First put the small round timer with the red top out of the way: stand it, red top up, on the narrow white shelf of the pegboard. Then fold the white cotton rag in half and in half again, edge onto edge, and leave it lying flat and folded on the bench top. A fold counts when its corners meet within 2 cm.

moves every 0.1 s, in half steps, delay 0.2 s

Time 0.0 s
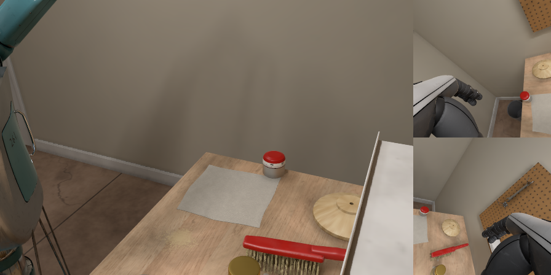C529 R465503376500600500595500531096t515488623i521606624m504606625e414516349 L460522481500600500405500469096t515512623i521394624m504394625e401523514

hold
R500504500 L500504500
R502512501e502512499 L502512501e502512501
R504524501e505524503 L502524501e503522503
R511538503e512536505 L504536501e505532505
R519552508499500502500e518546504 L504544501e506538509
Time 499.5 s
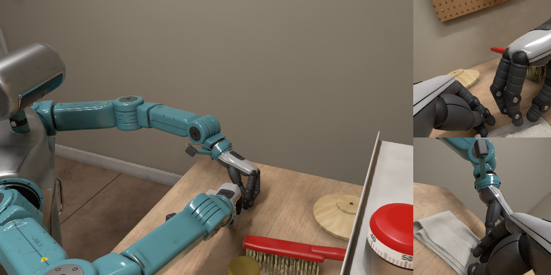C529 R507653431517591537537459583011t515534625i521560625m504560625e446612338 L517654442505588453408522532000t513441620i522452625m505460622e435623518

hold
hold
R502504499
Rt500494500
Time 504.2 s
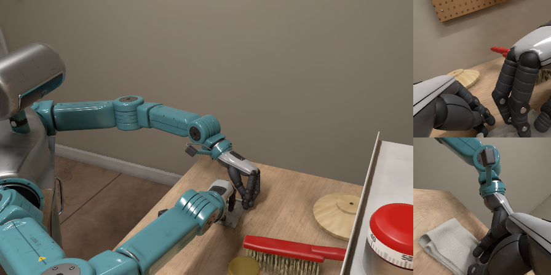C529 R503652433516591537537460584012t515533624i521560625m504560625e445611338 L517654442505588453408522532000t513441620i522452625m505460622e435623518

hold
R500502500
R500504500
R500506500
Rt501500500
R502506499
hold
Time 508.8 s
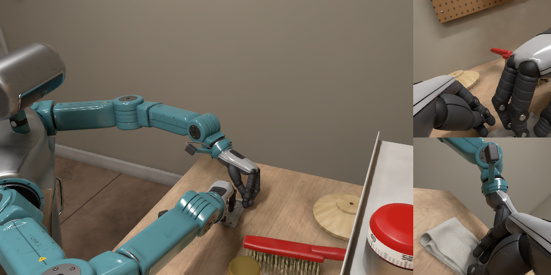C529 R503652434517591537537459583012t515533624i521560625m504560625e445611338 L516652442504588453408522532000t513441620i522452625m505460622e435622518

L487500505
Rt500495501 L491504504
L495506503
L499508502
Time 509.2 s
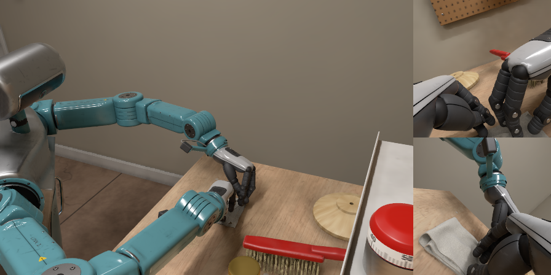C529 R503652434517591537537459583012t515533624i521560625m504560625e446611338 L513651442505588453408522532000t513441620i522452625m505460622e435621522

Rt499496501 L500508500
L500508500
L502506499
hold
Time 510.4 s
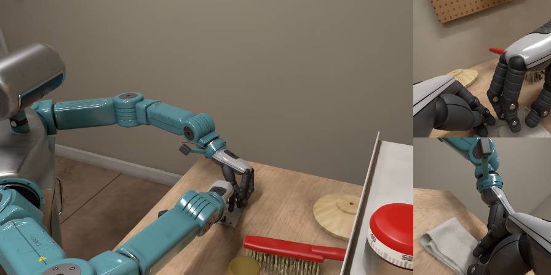C529 R503652434517591537537459583012t515533624i521560625m504560625e446611338 L513653443504588453408522532000t513441620i522452625m505460622e435622523

L503504505
L504504507
L504502507
L506502507
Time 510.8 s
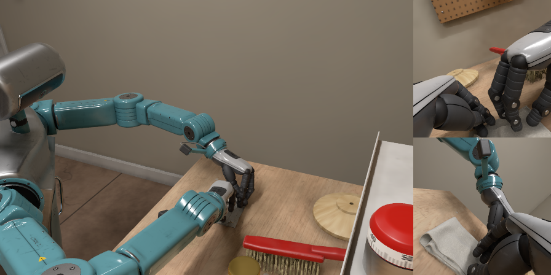C529 R503652434517591537537459583012t515533624i521560625m504560625e446611338 L513653443504588453408522532000t513441620i522452625m505460622e435622523

L506502507
L506502507
L504502509
L504502509
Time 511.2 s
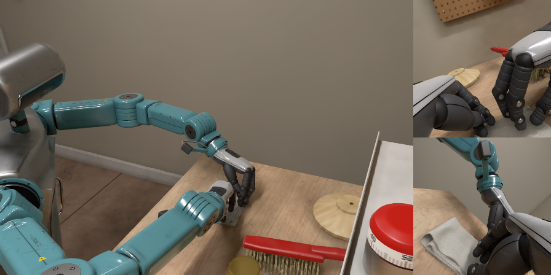C529 R503652434517591537537459583011t515533624i521560625m504560625e446611338 L514653445504588453408522532000t513441620i522452625m505460622e435622523

R500506500 L506502507
L506502507
L506502507
hold
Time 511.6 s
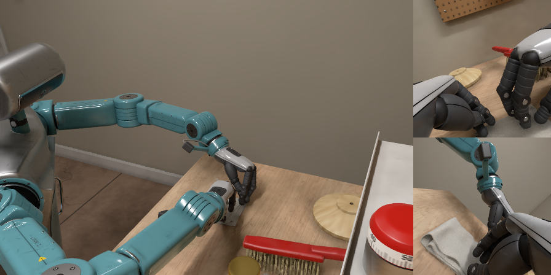C529 R503652434517591537537459583011t515534624i521560625m504560625e446611338 L515653446504588453408522532000t513441620i522452625m505460622e435623523

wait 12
Rt500495500
hold
hold
Rt500495501
hold
Rt500495502
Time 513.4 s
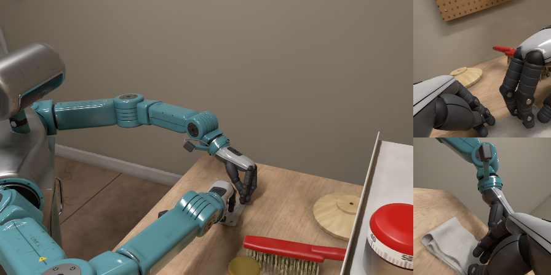C529 R503653434517591537537459583011t515533624i521560625m504560625e446611338 L515653447504588453408522532000t513441620i522452625m505460622e435623523

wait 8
L501502502
L503502505
L504502507
L504504507
Rt500494501 L504504507
L506504509
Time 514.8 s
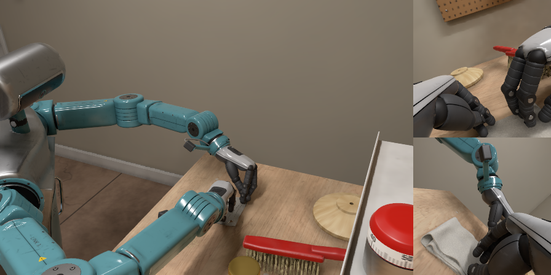C529 R503652434517591537537459583011t515534624i521560625m504560625e446611338 L515653447504588453408522532000t513441620i522452625m505460622e435623523

L506504509
Rt500493502
R499506498
hold
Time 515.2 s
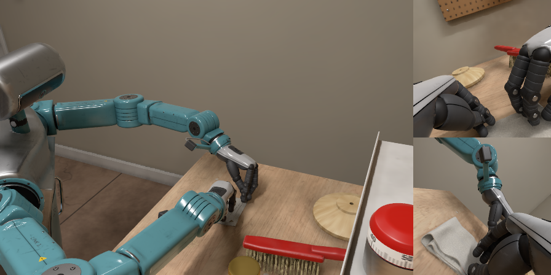C529 R503653434517591537537459583011t515534624i521560625m504560625e446611338 L516653449504588453408522532000t513441620i522452625m505460622e435623524

hold
R500506500
L500504500
hold
Rt500493501
hold
R500504500t500492501
hold
R499506498
L500500500
L500498500
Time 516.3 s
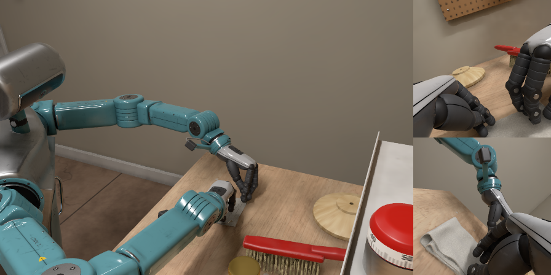C529 R503652434517591537537459583012t515533624i521560625m504560625e446611338 L516654449504588453408522532000t513441620i522452625m505460622e435624524

L500496500
R500504500 L500490500e500486500
L500484500
L497480505
Rt500494501 L492482508
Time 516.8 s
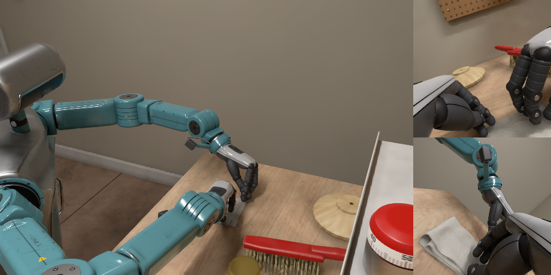C529 R503652434517591537537459583012t515533624i521560625m504560625e445611338 L516653449504588453408522532000t513441620i522452625m505460622e434622524

Rt500495501 L485482514
L480484518
L485492514t502514505i499499501m499490504
Rt500496501 Lt502516505i499498501
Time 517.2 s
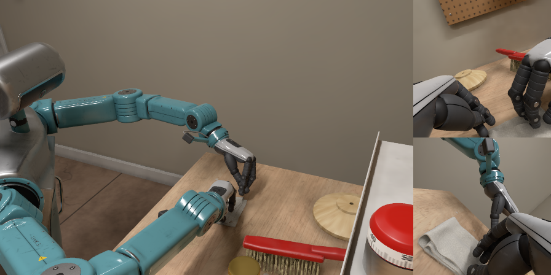C529 R503652434517591537537459583013t515532624i521560625m504560625e445611338 L514649451505588453408522532000t513441620i522452625m505460622e434620527

hold
hold
L500500500t502515505
Rt500496501 Lt502514505i499500500
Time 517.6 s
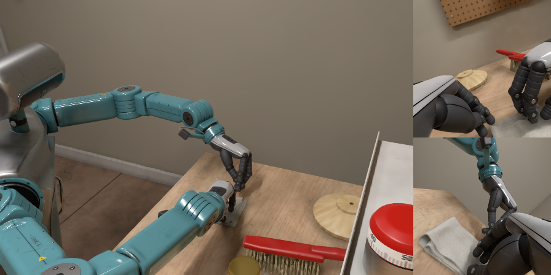C529 R503652434517591537537459583012t515532624i521560625m504560625e445611338 L512647453505588453408522532000t513441619i522451625m505459621e433619530

Lt502513505m499491505
Rt500497501 Lt502512505i499500500m499491505
hold
hold
Lt502513505
hold
Rt500497501
Lt502512505
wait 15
Rt499497500
hold
hold
hold
hold
hold
hold
hold
hold
Rt500498501
hold
hold
hold
hold
hold
hold
hold
Rt500497501
hold
hold
hold
hold
hold
hold
hold
Rt500497500
hold
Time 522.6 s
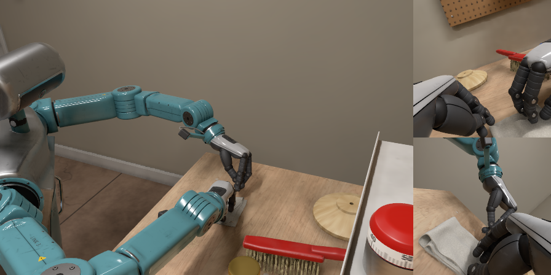C529 R503652433517591537537459584011t515533624i521560625m504560625e445611338 L512647453504588453408522532000t513442619i521451625m505460620e433619530

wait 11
Rt501497501
hold
hold
hold
hold
hold
Rt500498501
hold
hold
hold
hold
Rt500497501
hold
hold
hold
hold
hold
Rt500497500
hold
hold
hold
hold
hold
Rt499497501
hold
hold
hold
hold
L494498502502500499500
L486494504501500498500
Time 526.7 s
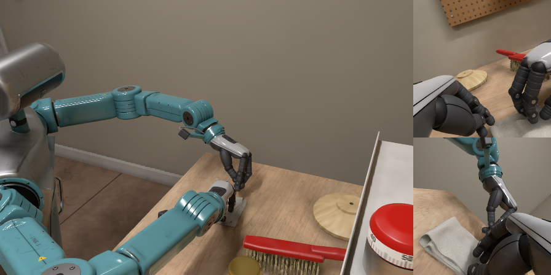C529 R503652434517591537537459584011t515533624i521560625m504560625e445611338 L512647453504588453408522532000t513442619i521451625m505460620e433619530

L479488506503500495500
L472486505502500493500
L466488505504498491500
L463490501504498491500
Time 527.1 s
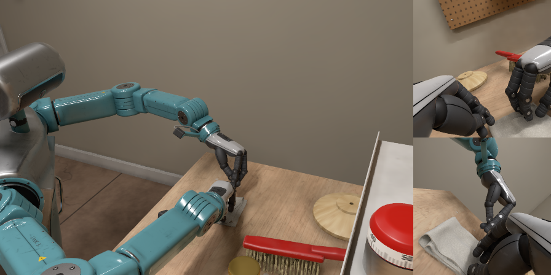C529 R503652434516591537537459584011t515533624i521560625m504560625e445611338 L509646454507589454409524533000t513442619i521451625m505460620e432618533

Rt500496500 L464492495504498493500e490478523
L464498489504498493500
L466500482504498491500
R500504500 L465500478504498491500
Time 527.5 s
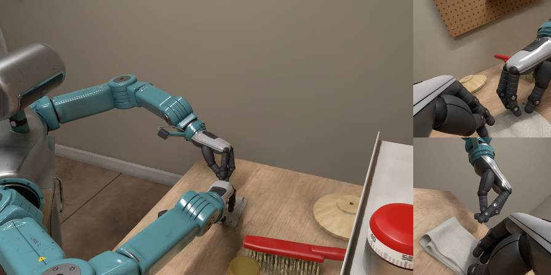C529 R503652434516591537537459584011t515533624i521560625m504560625e445611338 L501644453513589457410529532000t513442619i521451625m505460620e429614540

Rt500497501 L466500474504498491500
L468500471506498490500
L469500469506500490500
L471500468504500493500
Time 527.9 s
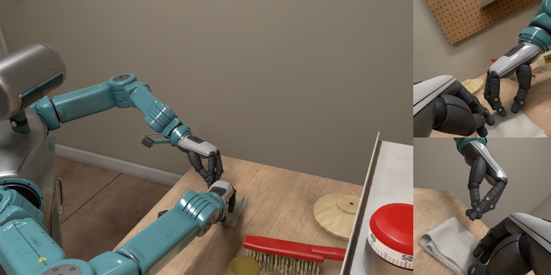C529 R503653434517591537537459584012t515533624i521560625m504560625e445611338 L494644449521589460412535531000t513442619i521451625m505460620e429613541

L475504467503498495500e508496481
Rt500497501 L479504466503498495500
L480506464
L484510463
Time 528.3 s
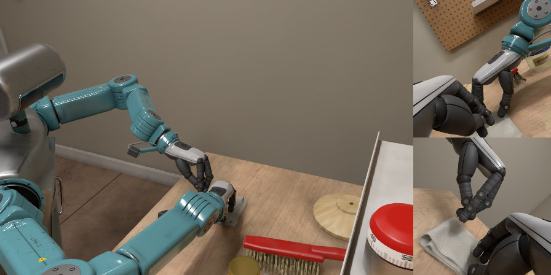C529 R503652434516591537537459584011t515533624i521560625m504560625e445611338 L489644442526589463413539531000t513442619i521451625m505460620e430613538

L488514462
Rt501498501 L493516465
L497518472
L501522479
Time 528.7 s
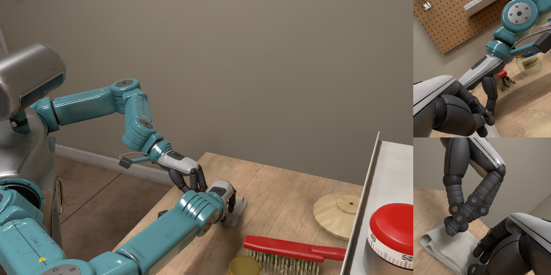C529 R503652433516591537537459584011t515533624i521560625m504560625e445611338 L485646434527589463413539531000t513442619i521451625m505460620e432615532

L503520489
L504518493
Rt500497501
hold
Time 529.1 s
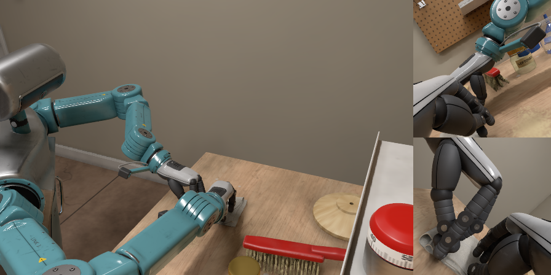C529 R503652433516591537537459584011t515534624i521560625m504560625e445611338 L485650430527589463413539531000t513442619i521451625m505460620e434618528

hold
Rt500496501
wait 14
Rt500496500
hold
hold
Rt500496501
hold
hold
hold
hold
hold
hold
hold
hold
hold
hold
hold
hold
L501504502
L503506503
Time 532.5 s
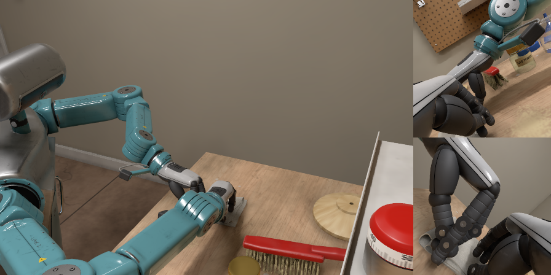C529 R503652434517591537537459583012t515533624i521560625m504560625e445611338 L486651430527589463413539531000t513442619i521451625m505460620e434618527

L503510503
L503512503
Rt500497502 L502512501
L502508499t503501502i499509496m500497503
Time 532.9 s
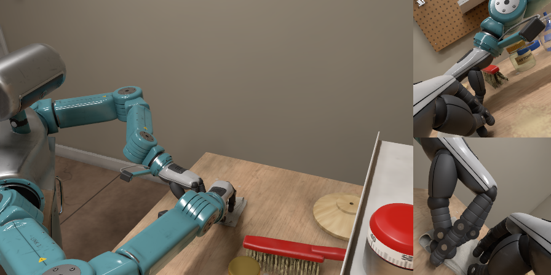C529 R503652434517591537537459583012t515533624i521560625m504560625e445611338 L486652431527589463413539531000t513442619i521451625m505460620e434619528

L502504499
hold
hold
Rt500496500
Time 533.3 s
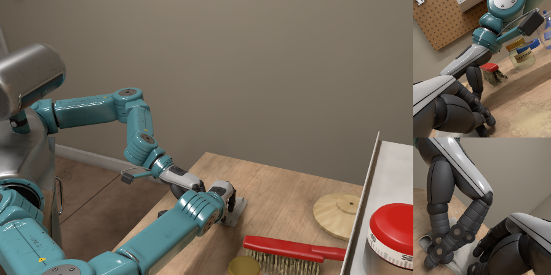C529 R503652433517591537537459584011t515534625i521560625m504560625e445611338 L486654431527589463414539531000t514441620i522454624m505460621e434621528

L500502500
L500504500
R500504500
L502504499
hold
L500506500
hold
R502506499
hold
R500504500
hold
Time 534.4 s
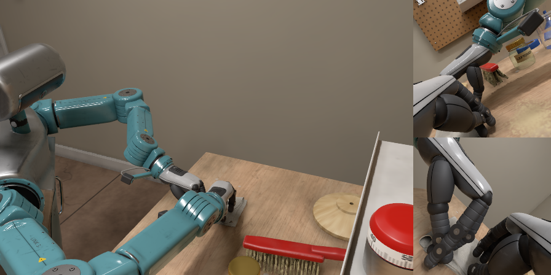C529 R503652433517591537537459584011t515534624i521560625m504560625e445611338 L486654431527589463414539531000t514441620i523454624m505460621e434621528

Rt500496500
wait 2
Rt501496501
R502504499
R504504499
R504504499
R504504499
R506504498t499496501
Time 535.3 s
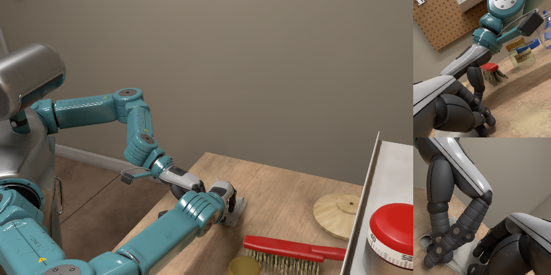C529 R503653433517591537537459584011t516533624i521560625m504560625e445611338 L486654431527589463414539531000t514441620i523454624m505460621e434621528

R508504498
hold
R506504498t497496501
R508504498
